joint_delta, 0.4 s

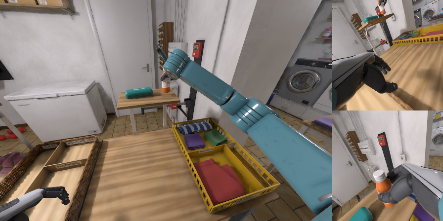R joints 91 24 -59 84 23 -89 125, 700 -167 464, 74 36 -56, 44 -90 0, 39, tips 15 20 124, 21 74 125, 4 74 125. L joints 62 95 -86 126 118 -20 -27, 355 283 162, -3 -39 -92, -84 51 -19, 41, tips 15 -19 125, 21 -75 125, 4 -75 125. Torso joints 342. Base. Head -14 32. Camera 144 -22 620, 83 -21 -52, -25 -97 0

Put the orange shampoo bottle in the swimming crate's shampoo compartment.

R474627537674550441504485t502520496i499487498m500492498 L501501501501501499500500t500500500i500500500m500500500 T499 B500500500
